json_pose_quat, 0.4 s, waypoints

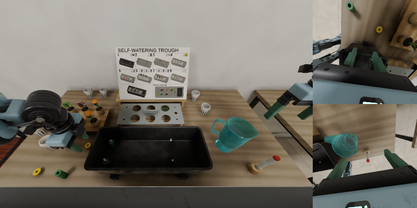R 381 -448 1100, 0 0 -100, 0 -100 0, 110. L 339 293 982, 1 0 -100, 100 0 1, 46. Base. Head 0 46. Camera 137 0 1408, 70 0 -72, 0 -100 0
{"right": {"position": [0.381, -0.448, 1.100], "rotation": [0.001, -1.000, 0.000, 0.000], "gripper": 0.110}, "left": {"position": [0.339, 0.293, 0.982], "rotation": [0.003, 0.706, 0.708, 0.001], "gripper": 0.046}, "base": [0.000, 0.000, 0.000], "head": [-0.001, 0.799]}

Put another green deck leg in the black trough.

{"right": {"rotation": [0.000, -1.000, 0.000, 0.000]}, "left": {"position": [0.265, 0.402, 0.959], "rotation": [0.001, 0.706, 0.708, 0.001]}}
